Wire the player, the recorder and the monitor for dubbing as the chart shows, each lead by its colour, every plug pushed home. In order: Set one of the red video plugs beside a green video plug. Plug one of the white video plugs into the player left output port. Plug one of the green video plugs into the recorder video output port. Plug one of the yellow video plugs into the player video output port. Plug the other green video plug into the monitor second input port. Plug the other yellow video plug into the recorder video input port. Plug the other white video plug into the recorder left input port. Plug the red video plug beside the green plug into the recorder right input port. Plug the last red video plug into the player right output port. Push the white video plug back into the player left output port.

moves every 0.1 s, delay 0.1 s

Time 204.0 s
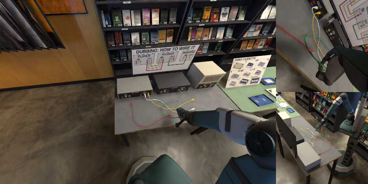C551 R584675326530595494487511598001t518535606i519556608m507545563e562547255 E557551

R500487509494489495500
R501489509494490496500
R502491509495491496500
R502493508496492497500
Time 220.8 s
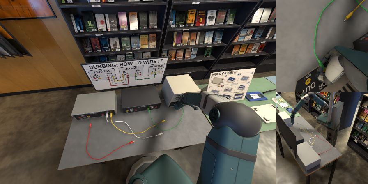C551 R598683356561563548433573488006t518532606i518562608m507544571e567566277 E557551

R501500494505497497500
R501500492506496497500
R501500491506496496500
R501499491505495496500
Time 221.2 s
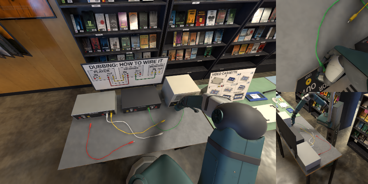C551 R598683355561559553436576490005t518532606i518562608m507543574e567564275 E557551

R501500492504496497500
R501500495503497497500
R501500497
hold
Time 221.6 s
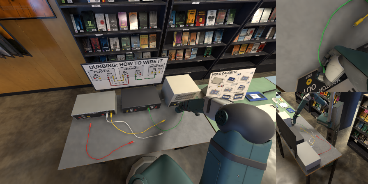C551 R598683352561552560440580492005t518532606i518562608m507543574e567562273 E557551

hold
hold
R500501500t500505500i501495500
hold
Ri501495500
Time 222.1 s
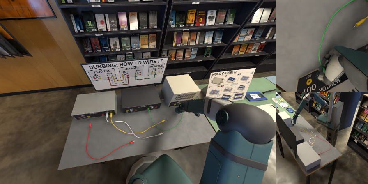C551 R599683351560551561441580492002t518534606i519559608m507543574e567562273 E557551

Ri500495500
Ri500495500
Rt500497500i500499500
Rt500501499i501497498m500500499
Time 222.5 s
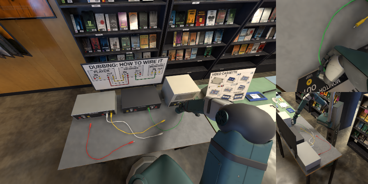C551 R599683351560551561441580492000t518536607i519554609m507543574e567562273 E557551

Rt500505497i501494496m500500497
Rt501507497i501493496
R500500500m500500497
Rm500500497
R499500501m500500497
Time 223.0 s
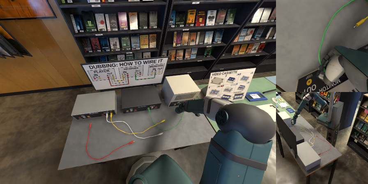C551 R599683351560551561441580492000t518536606i519553608m507543570e567562273 E557551

R499500503m500500497
R499499504m500500497
hold
R499499504m500500497
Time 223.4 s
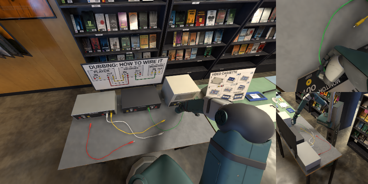C551 R598683352560551561441580492000t518537606i519553608m507543567e567562274 E557551

R500499505
R500499506500500500500
R500499506m500501498
R500499506
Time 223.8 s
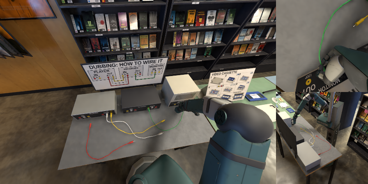C551 R598683353560551561441580491000t519537605i519553608m507543564e567562274 E557551

R500499507
hold
R501499508
hold
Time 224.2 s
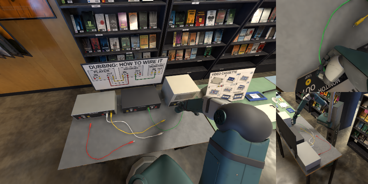C551 R598683353560552561440580491000t519537605i519553607m507544563e567563274 E557551

R501499508
hold
R500499506
hold
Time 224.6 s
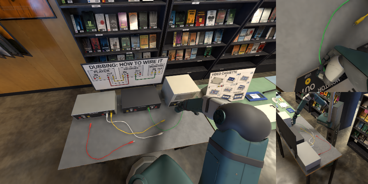C551 R598683354560551561440580491000t519537605i519553607m507544563e567563275 E557551

hold
R501499507
hold
R501498507
R501498508
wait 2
R502499505t499504499i501496498m500501501
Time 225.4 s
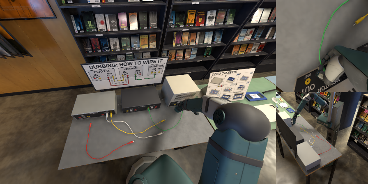C551 R598683354560552561440580491000t519537605i519553607m507544563e567563275 E557551

R502499502t498498501i499504500m500500505
R502499501t498493500i498512501m500498508
Rt498489502i498515501m499499508
R502500501t498490502i498514501m500498505
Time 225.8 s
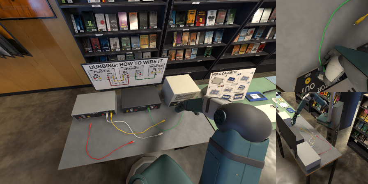C551 R598683354560551562441580492004t518533605i518560607m507543569e567563274 E557551

R502500499t499494501i499506500m500501504
R499498497499501501500
R495495496499502502500
R492492495498502503500
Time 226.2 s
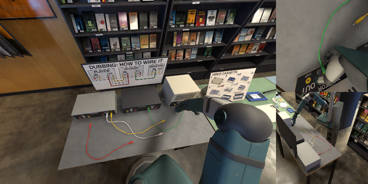C551 R598683353560552561440580491016t517525607i517569608m507543574e567562274 E557551

R492490494496503503500
R492489494495505504500
R493486495494506505500
R494484495493507505500
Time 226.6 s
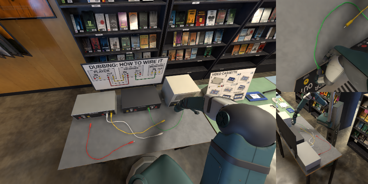C551 R595678351561558554436576491017t517525607i517569608m507544574e565560271 E557551

R495483495492507505500
R494484495492507505500
R492485496492507505500
R492487496492507504500
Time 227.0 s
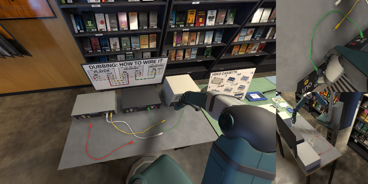C551 R592672348561567542430570489017t517525607i517569608m507544574e564557269 E557551

R492488497492507504500
R493491497493506503500
R493493497494505503500
R494494498495504502500
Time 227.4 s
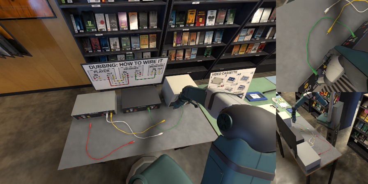C551 R589668346561574529425566489017t517525607i517569608m507544574e562556269 E557551

R495494498496503502500
R497497499497502501500
hold
R500500500
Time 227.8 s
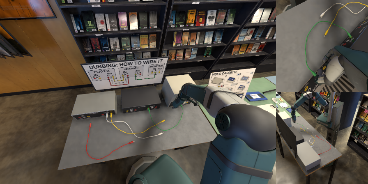C551 R587666345560576522424564489017t517525607i517569608m507544574e562557269 E557551

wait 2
R498500498501502500500
R496500497501505500500
R495500496502507501500
R495500496502508501500
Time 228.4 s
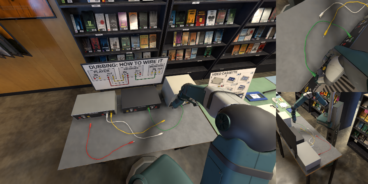C551 R586666345561576521423563492017t517525607i517569608m507544574e561556269 E557551

R496499495502509501500
R495499495502509501500
R493501494502510501500
R492501495502510501500
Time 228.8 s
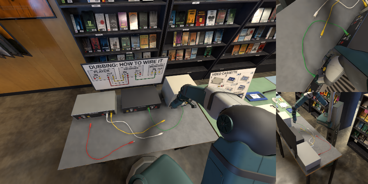C551 R585666343562577516422563501017t517525607i517569608m507544574e560555267 E557551

R492501495503511502500
R491501494503512502500
R491501493504513502500
R490501492504514502500
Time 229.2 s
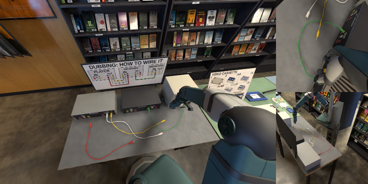C551 R581667340562578509422560518017t517525607i517569608m507544574e559553266 E557551

R489501492504515503500
R489502492504516503500
R488503492505516504500
R487503492506516504500
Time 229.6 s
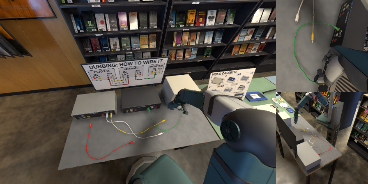C551 R577667337560580500426556537017t517525607i517569608m507544574e558551263 E557551

R487503492506517504500
R487504491506517505500
R487504491506517505500
R487505491507516505500
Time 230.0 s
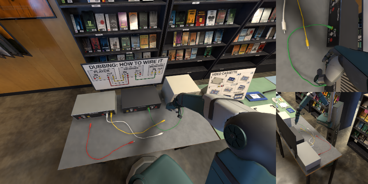C551 R572669333555584493434548558017t517525607i517569608m507544574e556549260 E557551

R487505492507516506500
R487506492507516506500
R488507492507515506500
R488508492507514506500
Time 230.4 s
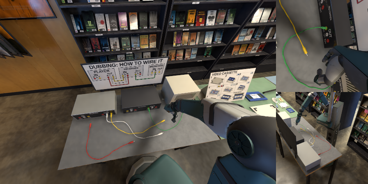C551 R567671330546588490446536576017t517525607i517569608m507544574e555547257 E557551

R488509492507513506500
R488510492507512506500
R489510493507511506500
R490510495506510506500
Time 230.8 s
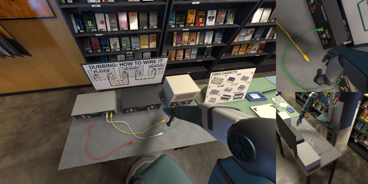C551 R562675326536593492459524588017t517525607i517569608m507544574e554546256 E557551

R491511495506509506500
R491511495506508505500
R492510496506507505500
R492509497505506505500
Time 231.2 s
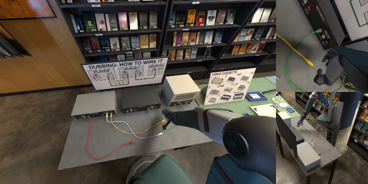C551 R558679325528596495469514594017t517525607i517569608m507544574e553547258 E557551

R493510496505506505500
R494509496505505504500
R494509496504505504500
R495508498504504504500
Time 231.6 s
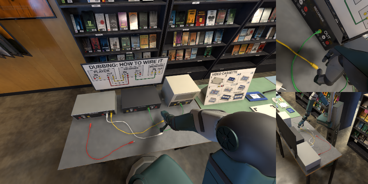C551 R555684323520598501478504597017t517525607i517569608m507544574e552549261 E557551

R497505499
R499502499501501501500
hold
hold
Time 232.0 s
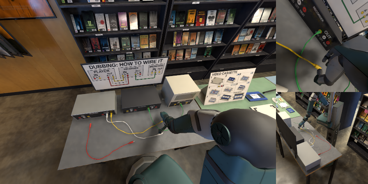C551 R553686323517598503482500598017t517525607i517569608m507544574e552551263 E557551

R500503502
R500506503501500500500
R500510502
R500511501
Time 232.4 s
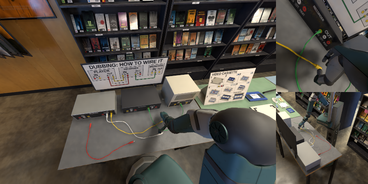C551 R553687323517598504482499598017t517525607i517569608m507544574e552552264 E557551

R500511500
R501508501
hold
R500501500
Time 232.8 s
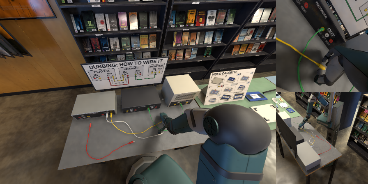C551 R553691324517598504482499598017t517525607i517569608m507544574e552555268 E557551

hold
hold
R500501500t501505500i501495500
R501501500
R501501500i501495500
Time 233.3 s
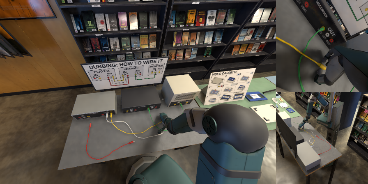C551 R553692324517598504482499598013t517527607i517567608m507544574e552555269 E557551

Ri500495500
Rt500501500i500495500
Rt500502500i500495500
Rt500503500i501495500
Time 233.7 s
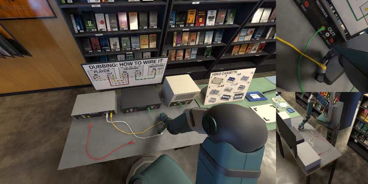C551 R553692324517598504482499598007t518530607i518561608m507544574e552555269 E557551

Rt500504499i501495500
Rt500504499i501495500
Rt500500499i500499499
Rt500501498i500498498m500500498
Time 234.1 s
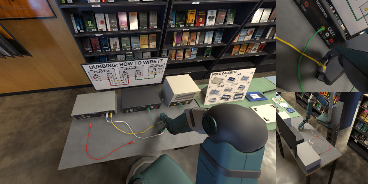C551 R553692324517598504482499598002t518533607i519557608m507544574e552555269 E557551

R500501499t500502498m500500497
Rt500504499i500497499m500500497
Rm500500497
Ri501496499m500500497
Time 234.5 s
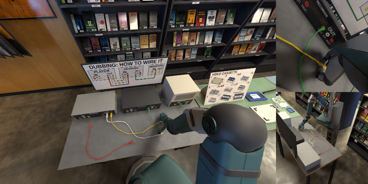C551 R553692324517598504482499598002t518534606i519557607m507544571e552555269 E557551

Rm500500497
R500499500i501495498m500500497
R500496500t501504498m500500497
R500491500t501505498i501494497m500500497
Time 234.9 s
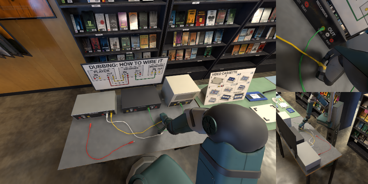C551 R553692324517598504482499598001t518534606i519556608m507544567e552555269 E557551

R500488500m500500497
R500488500m500500497
R500489500499499499500
R499489501498497498500
